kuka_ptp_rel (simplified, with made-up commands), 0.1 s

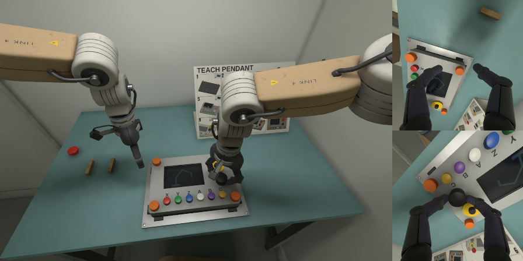R joints 102 -3 -112 88 -68 12 121, 368 -56 85, 0 0 -100, 50 87 0, 32, tips 0 -25 146, 0 24 147. L joints 111 23 -116 99 -70 16 14, 403 209 130, -1 0 -100, 87 50 -1, 61, tips 0 39 146, 0 -38 147. Torso joints 537. Base. Camera 101 6 567, 69 5 -72, 7 -100 0

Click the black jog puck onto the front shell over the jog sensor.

R: PTP_REL {A1 -0.32, A2 -0.05, A3 -0.21, A4 -0.24, A5 0.17, A6 -0.22, A7 -0.18}
R: GRIP(17.4)
R: SET_thumb({thumb_x 0.0, thumb_y 3.5, thumb_z -1.2})
R: SET_index({index_x 0.0, index_y -4.7, index_z -1.9})
L: GRIP(61.5)
